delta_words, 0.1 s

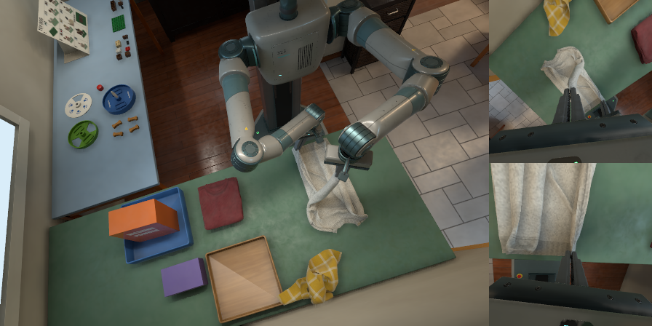R 66 1195 561, -23 97 -7, -93 -24 -28, 4. L 187 920 321, 0 100 0, -97 0 24, 4. Base. Camera 1244, -15 91 38, 99 16 0

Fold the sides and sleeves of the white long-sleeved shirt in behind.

R right 9 down 3 away 4 tipnear 1 tipleft 3 open 2 L right 20 down 8 away 6 ccw 2 open 2 B500500500
